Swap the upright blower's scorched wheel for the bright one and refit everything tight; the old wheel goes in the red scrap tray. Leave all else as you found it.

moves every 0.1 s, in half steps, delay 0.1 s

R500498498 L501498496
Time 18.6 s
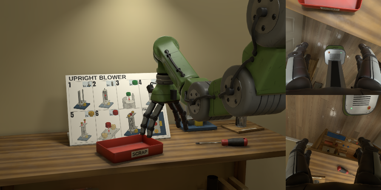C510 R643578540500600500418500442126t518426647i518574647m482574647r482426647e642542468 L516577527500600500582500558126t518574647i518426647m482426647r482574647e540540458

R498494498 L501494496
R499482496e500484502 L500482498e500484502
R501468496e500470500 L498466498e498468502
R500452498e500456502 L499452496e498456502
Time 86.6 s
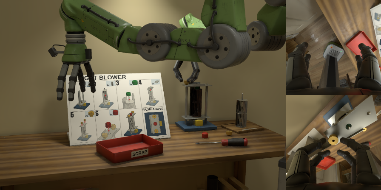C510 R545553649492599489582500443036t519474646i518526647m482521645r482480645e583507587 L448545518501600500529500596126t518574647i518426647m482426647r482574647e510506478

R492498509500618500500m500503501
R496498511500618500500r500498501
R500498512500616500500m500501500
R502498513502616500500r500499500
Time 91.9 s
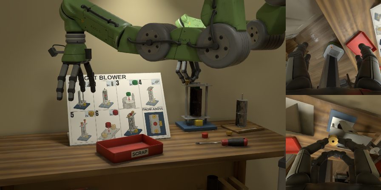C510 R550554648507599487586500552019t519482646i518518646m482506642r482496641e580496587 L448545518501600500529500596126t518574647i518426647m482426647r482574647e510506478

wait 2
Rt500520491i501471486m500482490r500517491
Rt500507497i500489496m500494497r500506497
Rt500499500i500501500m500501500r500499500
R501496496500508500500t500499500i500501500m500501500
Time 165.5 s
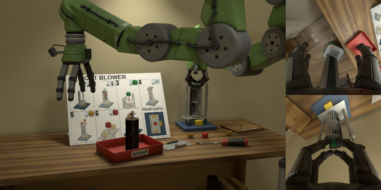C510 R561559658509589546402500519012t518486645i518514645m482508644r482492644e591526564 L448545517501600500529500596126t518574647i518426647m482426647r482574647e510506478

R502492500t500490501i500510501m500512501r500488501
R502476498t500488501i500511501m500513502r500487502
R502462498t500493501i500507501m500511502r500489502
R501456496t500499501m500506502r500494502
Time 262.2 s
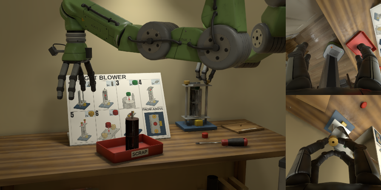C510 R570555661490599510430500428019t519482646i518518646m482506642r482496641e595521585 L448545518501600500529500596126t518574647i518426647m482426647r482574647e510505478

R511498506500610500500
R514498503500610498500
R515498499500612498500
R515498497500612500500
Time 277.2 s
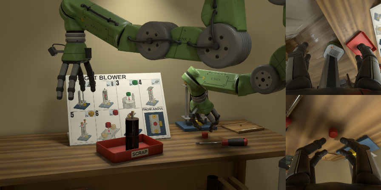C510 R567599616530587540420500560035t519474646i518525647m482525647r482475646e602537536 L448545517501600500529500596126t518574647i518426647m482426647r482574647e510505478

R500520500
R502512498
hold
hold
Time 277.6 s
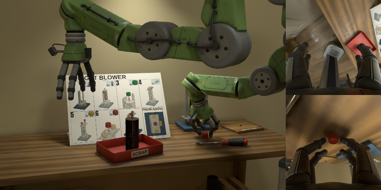C510 R567604616530587540420500560035t519474646i518525647m482525647r482475646e602538537 L448545517501600500529500596126t518574647i518426647m482426647r482574647e510505478

hold
R498500498t500505500i500494500m500495500r500505500
Rt500511500i500489500m500489500r500511500
R498498498t500511500i500488500m500488500r500512500
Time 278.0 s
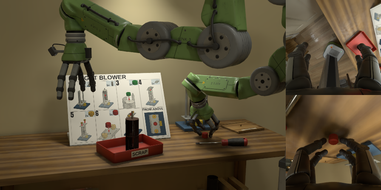C510 R567604616530587540420500560029t519477646i518523647m482523647r482477647e602538537 L448545517501600500529500596126t518574647i518426647m482426647r482574647e510505478

R500498498t500502500i500496499m500496499r500504499
Rt500508496i500485493m500488494r500511494
R502496498t500517491i500473486m500479488r500521488
R502482500t500522489i500470484m500475486r500525486
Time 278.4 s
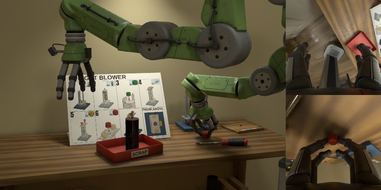C510 R567604616530587540420500560020t519481646i518517646m482506641r482493641e602538537 L448545517501600500529500596126t518574647i518426647m482426647r482574647e510505478

R502464500i500471485m500484491r500517491
R502436502500498500500t500523490i500469485m500483492r500517492
R501410504500494500500
R501392506500494500500e497466504
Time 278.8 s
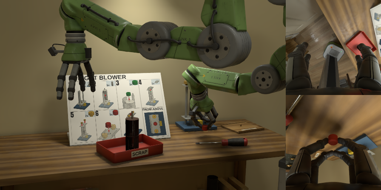C510 R566594616529587541419500559019t519482646i518517646m482505641r482495641e602537536 L448545517501600500529500596126t518574647i518426647m482426647r482574647e510505478

R502386511498492498500e492460509
R501390518498492498500e487462514
R497400524500492500500
R496408532500492500500
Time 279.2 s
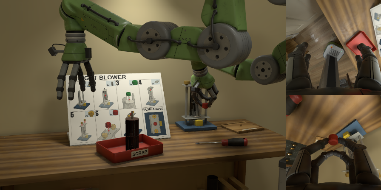C510 R566570620526587542415500553019t519483646i518517646m482505642r482495642e602529537 L448545517501600500529500596126t518574647i518426647m482426647r482574647e510505478

R497416536500492498500
R496428542500494498500
R495440548500494500500
R496450554500494500500
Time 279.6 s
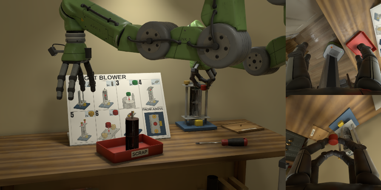C510 R565553628524587543413500548019t519483646i518518646m482505642r482495642e597523543 L448545517501600500529500596126t518574647i518426647m482426647r482574647e510505478

R495460558500494500500
R494472562500494500500
R493482566502494500500
R492490572502494500500
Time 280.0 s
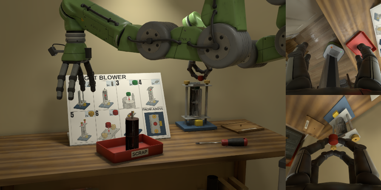C510 R563545644522587544410501544019t519483646i518518646m482505642r482495642e590517556 L448545517501600500529500596126t518574647i518426647m482426647r482574647e510505478

R492496572502494500500
R493504556
R497512536
R499518516
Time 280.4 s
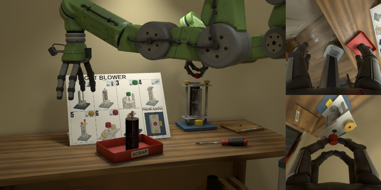C510 R562546656522587544409501542019t519483646i518518646m482505642r482495642e587515565 L448545518501600500529500596126t518574647i518426647m482426647r482574647e510505478

R500518502
R501512496e503500496
hold
R501500496500498500500
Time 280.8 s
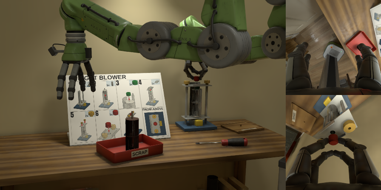C510 R562549657521587545409500542019t519483646i518518646m482505642r482495642e587515565 L448545517501600500529500596126t518574647i518426647m482426647r482574647e510505478

hold
hold
hold
hold
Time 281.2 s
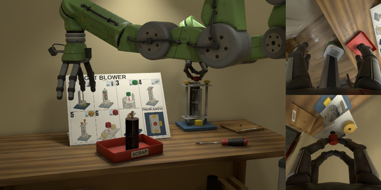C510 R561549657521587545409501541019t519483646i518518646m482505642r482495642e587515565 L448545518501600500529500596126t518574647i518426647m482426647r482574647e510505478

hold
R503498496
Rt500521490i500468483m500482490r500518490
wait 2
R502500498
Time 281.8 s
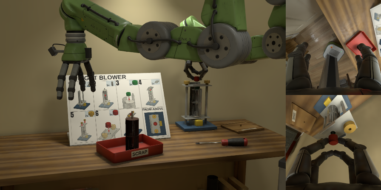C510 R562549657521587545409500541019t519483646i518517646m482505642r482495642e587516565 L448545517501600500529500596126t518574647i518426647m482426647r482574647e510505478

R504502501
hold
hold
R503498496
hold
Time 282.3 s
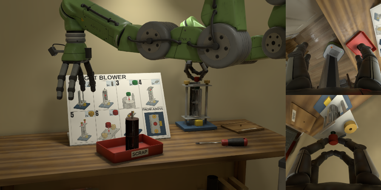C510 R562550658521587545409501541019t519483646i518517646m482505642r482495642e587516565 L448545518501600500529500596126t518574647i518426647m482426647r482574647e510505478

hold
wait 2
R502498500
R502500500
R502504498
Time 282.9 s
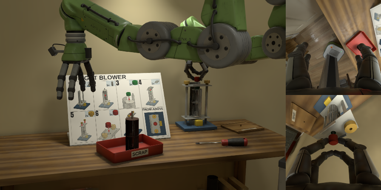C510 R562550658521587545409500541019t519483646i518517646m482505642r482495642e587516565 L448545518501600500529500596126t518574647i518426647m482426647r482574647e510505478

R503506496
R503506496
R500506498
R500508498
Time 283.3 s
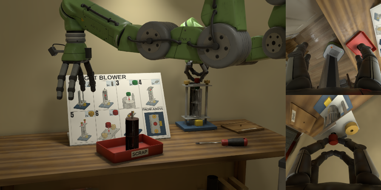C510 R562551658521587545409501541019t519483646i518517646m482505642r482495642e588516565 L448545518501600500529500596126t518574647i518426647m482426647r482574647e510505478

R502506498
hold
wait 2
R500500498
R500502498
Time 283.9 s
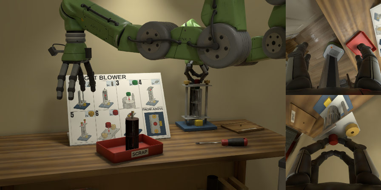C510 R562553658521587545409500541019t519483646i518517646m482505642r482495642e588517565 L448545518501600500529500596126t518574647i518426647m482426647r482574647e510505478

R500504498
R502504498
R502504498
R503506496
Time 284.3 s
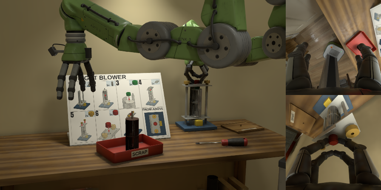C510 R562554658521587545409500541019t519483646i518517646m482505642r482495642e588517565 L448545518501600500529500596126t518574647i518426647m482426647r482574647e510505478

R501508496
R501510496
hold
R503512496
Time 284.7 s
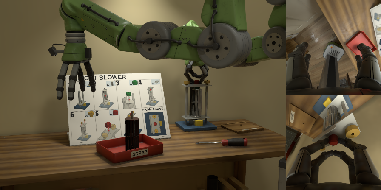C510 R562554658521587546409500541019t518483645i518518646m482505642r482495642e588518565 L448545517501600500529500596126t518574647i518426647m482426647r482574647e510505478

hold
hold
hold
R501504496
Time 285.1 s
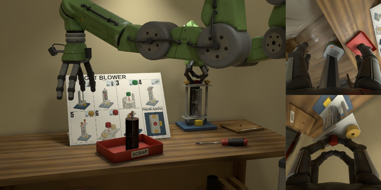C510 R562554658521587546409500541019t518483645i518518646m482505642r482495642e588518565 L448545517501600500529500596126t518574647i518426647m482426647r482574647e510505478

R501500496
R502500498
R502500500
R500500500
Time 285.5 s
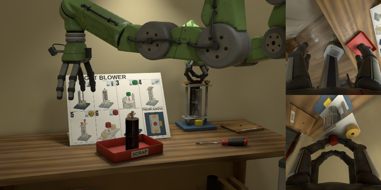C510 R562554658521587545409500541019t519483645i518518646m482505642r482495642e588518565 L448545518501600500529500596126t518574647i518426647m482426647r482574647e510505478

R498502498
R497500495
R497500493
R499500494
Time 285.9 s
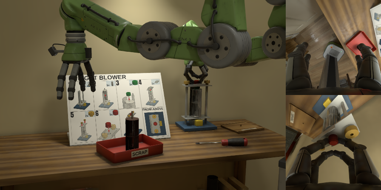C510 R562554658521587545409501541019t519483645i518517646m482505642r482495642e587518565 L448545518501600500529500596126t518574647i518426647m482426647r482574647e510505478

R503500494
R505500495
R505500495
R507500497
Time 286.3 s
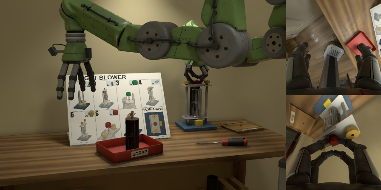C510 R562554657521587545409500541019t519483645i518518646m482505642r482495642e588518564 L448545518501600500529500596126t518574647i518426647m482426647r482574647e510505478

R506500499
R504500501
R502500500
hold
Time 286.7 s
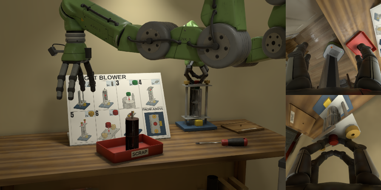C510 R562554658521587545409500541019t519483645i518518646m482505642r482495642e588518565 L448545517501600500529500596126t518574647i518426647m482426647r482574647e510505478

R500500498
R501502496
R501506496
hold
R501508496
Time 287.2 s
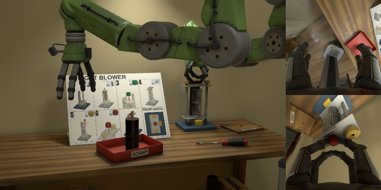C510 R562554658521587545409500541019t519483645i518518646m482505642r482495642e588518565 L448545517501600500529500596126t518574647i518426647m482426647r482574647e510505478

hold
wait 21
R500504498t500516494i500475489m500486493r500513493
R500502498t500505498i500491497m500495498r500505498
Rt500499500i500501500m500501500r500499500
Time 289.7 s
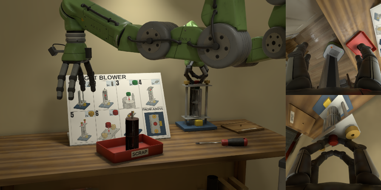C510 R562554658521587545409500541019t518482646i518517646m482505642r482495642e588518565 L448545517501600500529500596126t518574647i518426647m482426647r482574647e510505478

R503502496i500501500m500501500r500499500
Rt500499500i500502500m500501500r500499500
R502498498t500498500i500502500m500502500r500498500
R500486498t500494500i500505500m500508501r500492501
R500468498t500494500i500506500m500513502r500487502
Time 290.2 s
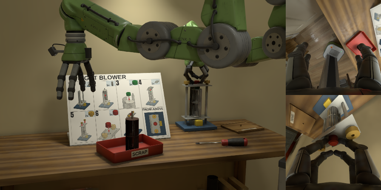C510 R562554658521587545409500541024t518480646i518520646m482508643r482492642e588518565 L448545517501600500529500596126t518574647i518426647m482426647r482574647e510505478

R503452496498500502500t500497500i500504500m500513503r500487503
R505444495495500503500t500500501m500510503r500490503
R509438483489500506500m500506502
R516440469480502508500r500497501
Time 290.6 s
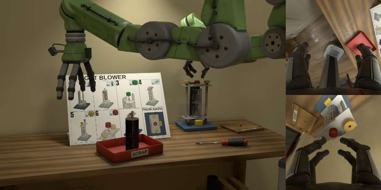C510 R562545657519588544409500541034t518475646i518525646m482521646r482479645e587514566 L448545518501600500529500596126t518574647i518426647m482426647r482574647e510505478

R523456454478502508500
R527478444480500506500m500501500
R521496453487500506500r500499500e518488479
R514508470491500502500
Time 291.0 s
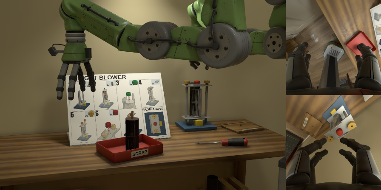C510 R566536648514594531409500541034t518475647i518525646m482524646r482476646e590508565 L448545518501600500529500596126t518574647i518426647m482426647r482574647e510505478

R507508485
hold
hold
R502500498
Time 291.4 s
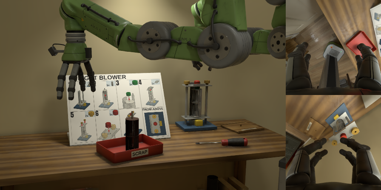C510 R568538644513595528409500541034t518475647i518525646m482525646r482475646e592507563 L448545517501600500529500596126t518574647i518426647m482426647r482574647e510505478

hold
hold
hold
hold
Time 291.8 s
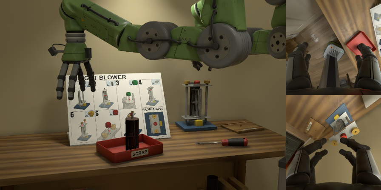C510 R568538644513595528409501541034t518475647i518525646m482525646r482475646e592507563 L448545518501600500529500596126t518574647i518426647m482426647r482574647e510505478

hold
hold
hold
hold
